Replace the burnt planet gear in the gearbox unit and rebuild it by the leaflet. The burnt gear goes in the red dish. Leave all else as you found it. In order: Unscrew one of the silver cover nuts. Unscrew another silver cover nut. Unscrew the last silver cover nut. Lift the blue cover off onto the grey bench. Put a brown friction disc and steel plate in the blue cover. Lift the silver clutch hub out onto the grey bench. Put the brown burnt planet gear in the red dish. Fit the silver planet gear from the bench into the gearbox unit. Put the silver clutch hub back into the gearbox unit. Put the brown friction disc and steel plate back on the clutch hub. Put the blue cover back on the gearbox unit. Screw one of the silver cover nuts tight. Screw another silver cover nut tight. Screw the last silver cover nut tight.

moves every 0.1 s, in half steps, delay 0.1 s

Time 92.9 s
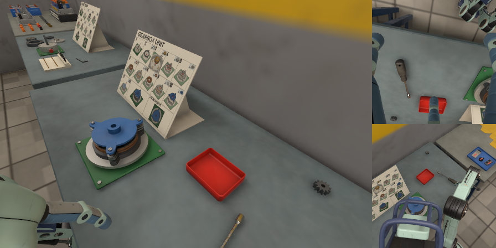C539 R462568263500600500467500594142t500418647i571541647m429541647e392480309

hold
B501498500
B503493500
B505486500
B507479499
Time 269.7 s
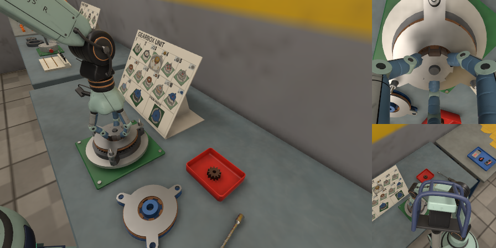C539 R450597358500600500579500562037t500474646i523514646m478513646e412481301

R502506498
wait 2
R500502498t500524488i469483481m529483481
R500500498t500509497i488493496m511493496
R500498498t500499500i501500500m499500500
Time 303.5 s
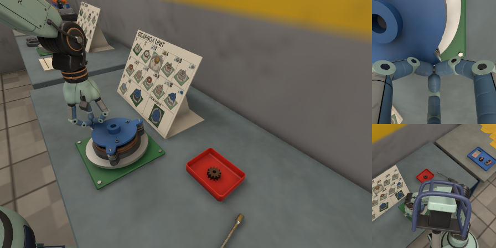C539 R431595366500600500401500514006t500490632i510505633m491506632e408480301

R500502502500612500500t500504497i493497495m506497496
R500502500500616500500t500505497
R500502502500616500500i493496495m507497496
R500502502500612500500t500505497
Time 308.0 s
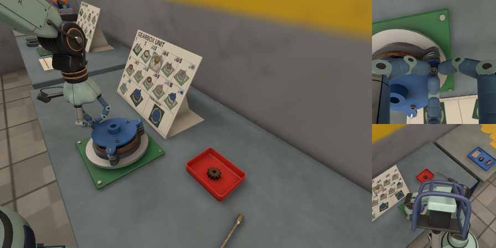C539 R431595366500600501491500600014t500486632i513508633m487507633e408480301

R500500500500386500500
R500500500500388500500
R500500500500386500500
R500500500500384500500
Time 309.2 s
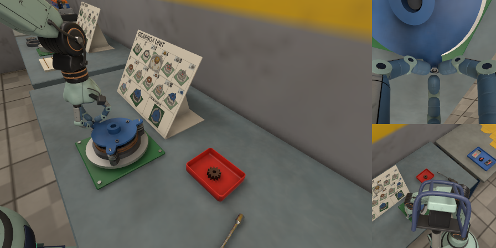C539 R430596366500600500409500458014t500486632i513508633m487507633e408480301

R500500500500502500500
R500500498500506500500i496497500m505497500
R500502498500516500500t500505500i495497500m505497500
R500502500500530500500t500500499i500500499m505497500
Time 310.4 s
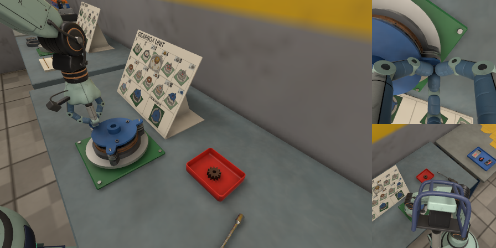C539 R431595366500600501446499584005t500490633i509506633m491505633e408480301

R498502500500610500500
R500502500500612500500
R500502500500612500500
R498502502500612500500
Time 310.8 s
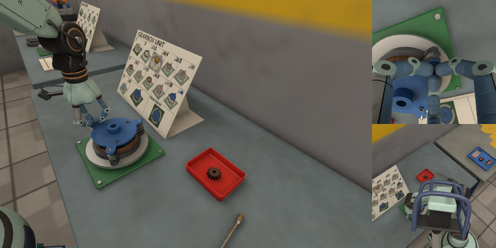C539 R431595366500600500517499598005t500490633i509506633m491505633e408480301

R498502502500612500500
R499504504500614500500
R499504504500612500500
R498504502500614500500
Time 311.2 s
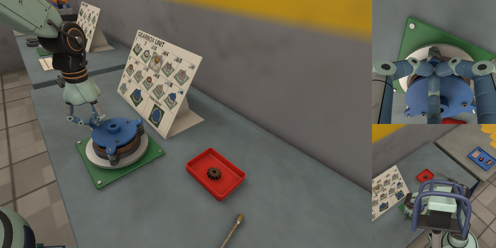C539 R430595366501600500590500543005t500490633i509506633m491505633e408480301

R500504502500612500500
R500504502500612500500
R500504502500612500500
R498504502500612500500i494494495m508496494
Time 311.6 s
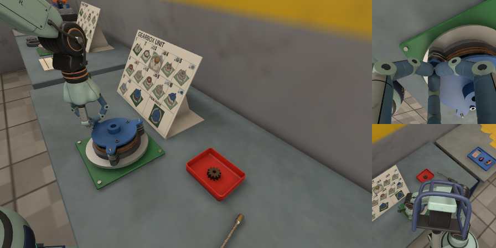C539 R430596366500600499596500470005t500490633i509506633m491505633e408480301

R498504502500614500500
R500504500500612500500
R500504500500612498500
R498504500500604498500
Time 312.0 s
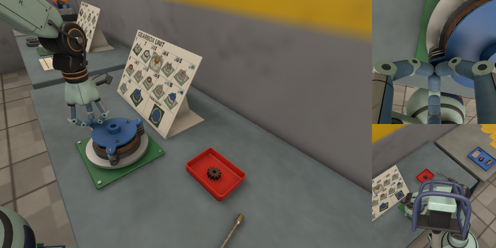C539 R430596366500600500531500405005t500490633i509506633m491505633e408480301

R498504500500568500500
hold
hold
hold
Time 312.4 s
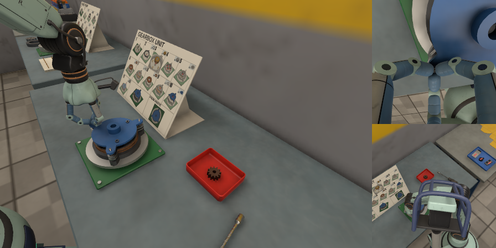C539 R430596366500600500491500400004t500490633i509506633m491505633e408480301

R500500500500500500500
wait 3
R500502500500498500500t500503498i496496497m505497497
R500502500500494500500t500501500i499499500m501500500
R500502500500490500500t500498500i502501500m498501500
R500502500500480500500t500496500i504502500m496502500
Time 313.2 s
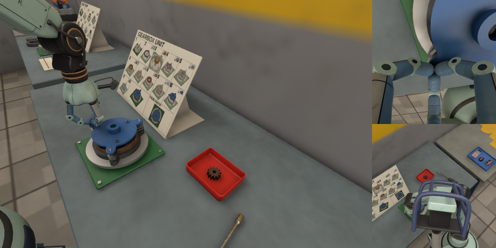C539 R430596366500600500494500400005t500490633i509506633m491505633e408480301

R500502500500444500500t500495500m496503500
R500502500500406500500t500496500m497502500
R500500500500388500500
R500500500500384500500m499500500
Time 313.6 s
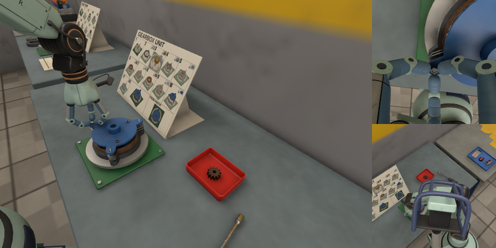C539 R430596366500600500543500410013t500485633i513508633m488508633e408480301

R500500500500388500500
R502500500500384500500
R500500500500388500500
R500500500500386500500
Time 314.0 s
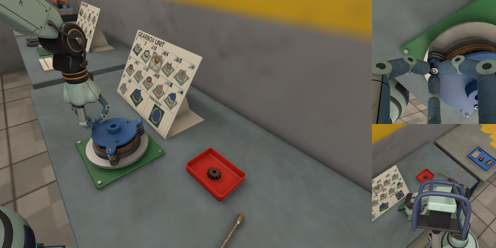C539 R430596366500600500593500463014t500485633i513508633m487508633e408480301

R498500500500386500500
R498500500500386500500
R500500500500386500500
R500500500500386500500
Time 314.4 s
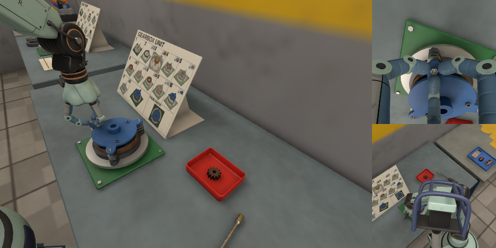C539 R430596366501600500583499555014t500485633i513508633m487508633e408480301

R500500500500384500500
R500500500500384500500
R502500502500386500500
R502500502500386500500
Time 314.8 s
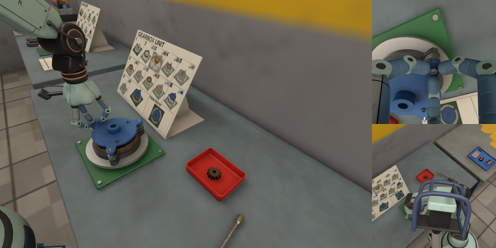C539 R430596366500600501512499599014t500485633i513508633m487508633e408480301

R500500500500386500500
R500500500500386500500
R500500500500386498500
R500500500500384498500
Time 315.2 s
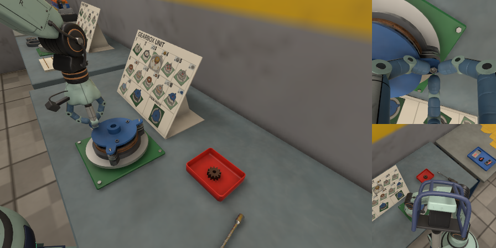C539 R431596366499600501432499574014t500485633i513508633m487508633e408480301

R500500500500386500500
R500500498500384500500
R500500498500384500500
R498500500500394500500
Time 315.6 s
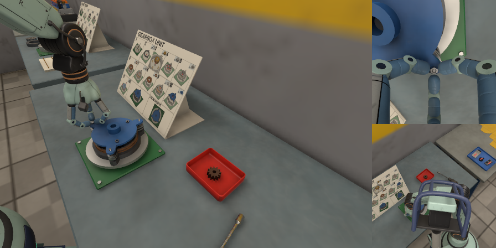C539 R430596366500600500400500496014t500485633i513508633m487508633e408480301

R500500500500434500500
R500500500500476500500
hold
hold
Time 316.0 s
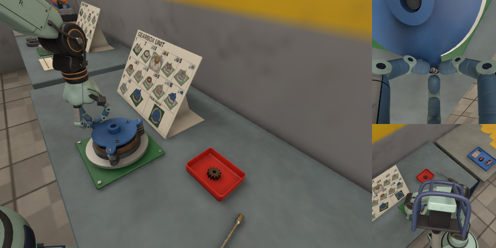C539 R430596366499600500410499457014t500485633i513508633m487508633e408480301

R500500502t500505500i496497500m505497500
R502500502500504500500
R502500500500516500500t500505500i495497500
R500500500500532500500t500505500i498499500m505497500
R500500500500564500500t500501500i499499499m501499499
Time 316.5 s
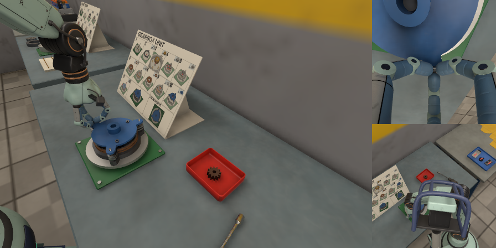C539 R430596366499600500406499465006t500490633i510506633m491505633e408480301

R500502500500596500500t500502498i496498497m504498497
R500502500500610500500t500503496i494497495m505496495
R500502500500612500500t500503497i494497496m505497496
R500502500500612500500
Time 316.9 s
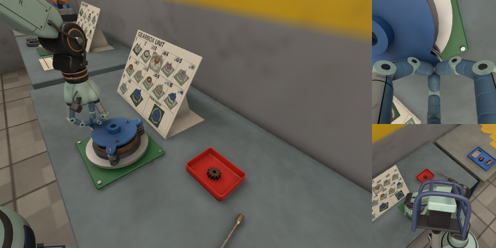C539 R431596366500600501406499535005t500490633i510505633m491505633e408480301

R500502500500612500500t500504498i494497496m506497496
R500502500500614500500
R500502502500614500500t500505497i493496495m507497495
R498500502500612502500
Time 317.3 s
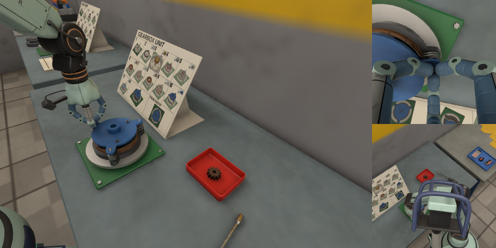C539 R431596366501600501464500593005t500490632i509506633m491504633e408480301

R500500502500614502500
R500500502500612500500
R501500504500612500500
R499500504500612500500
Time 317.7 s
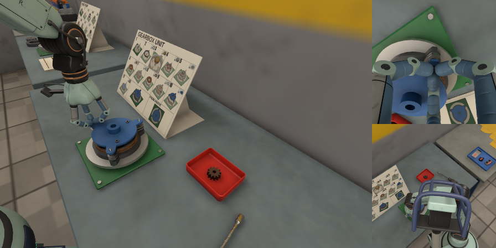C539 R431596366501600500547500588005t500490633i509505633m491504633e408480301

R499500504500612500500
R499500504500616500500
R501500504500614500500
R501500504500612500500
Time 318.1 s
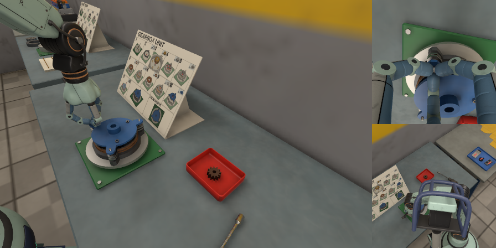C539 R430596366500600499597500523005t500490633i509505632m491504633e408480301

R500500502502612500500
R500500502502612500500
R500500502500614500500t500505496i494495495m509497494
R500500502500612500500
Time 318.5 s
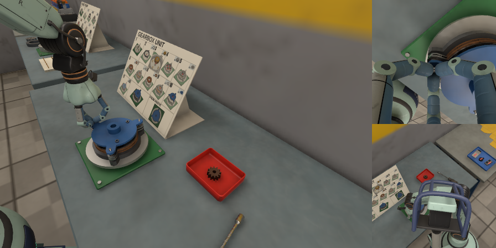C539 R430596366500600500582500443005t500490633i509506633m491505633e408480301

R500500502500616500500
R500500502500614500500
R502500502500604500500
R502500502500568500500
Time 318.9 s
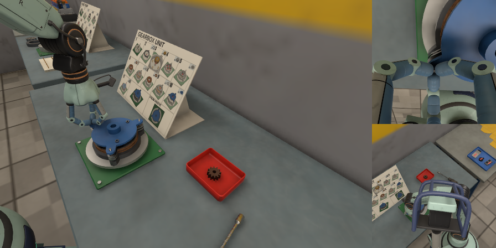C539 R430596366499600500512500401005t500490632i509506633m491505633e408480301

hold
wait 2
R500500502t500503498i497497498m505498497
R500502502500496500500t500499500i499500500m501500500
R500502502500490500500t500498500i502501500m498501500
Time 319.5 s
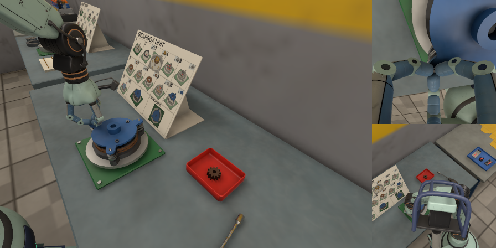C539 R430596366499600500491500400005t500490632i509506633m491505633e408480301

R500502502500478500500t500495500i504502500m496502500
R500502502500442500500i504502500m496502500
R500502500500406500500
R500500498500390500500
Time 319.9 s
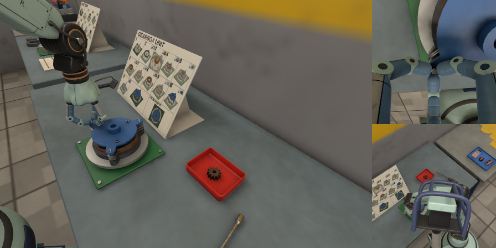C539 R430596367499600500513500401011t500486632i512507633m488506633e408480302

R500498498500386500500
R500498500500386500500
R500500502500386500500
R500500500500388500500
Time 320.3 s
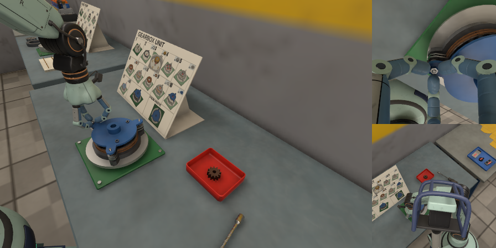C539 R430596366500600499583500445014t500485632i513508633m487507633e408480302

R500498500500388500500
R500500500500384500500
R500500500500384500500
R500500498500384500500
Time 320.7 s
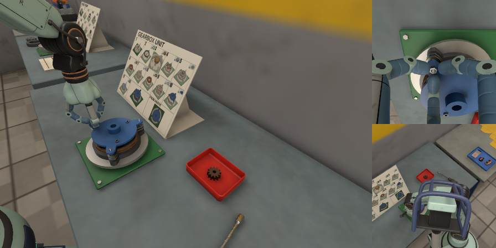C539 R430596366501600500597499526014t500485632i513508633m487507633e408480302

R502500498500388500500
R502502500500386500500
R500500502500384500500
R500500502500386500500
